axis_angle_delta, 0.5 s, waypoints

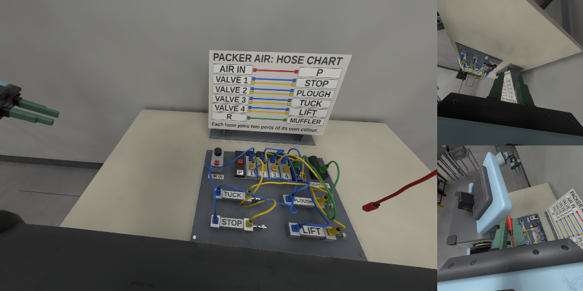R 306 -202 702, 1 74 -67, 100 -2 0, 12. L 463 523 252, 26 -70 -67, 94 34 0, 26. Base. Head 5 50. Camera 175 8 523, 64 6 -76, 9 -100 0

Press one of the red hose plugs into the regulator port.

right position: 0.1 -0.2 0.1; rotation: 0.11 -0.02 -0.99 0.5; gripper: 0.0
left position: -0.1 -0.1 0.0; rotation: -0.12 0.14 -0.98 0.8
base: -1.2 7.2 0.0
